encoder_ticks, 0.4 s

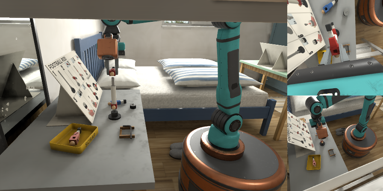R joints -25 7 89 0 83 -76, 673 283 221, 0 0 -100, -98 -19 0, 25. Camera 452 1026 414, 11 -92 -37, -99 -12 2
1766,2132,3061,2049,2997,1180,25

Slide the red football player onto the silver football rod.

1767,2132,3069,2048,2988,1180,0
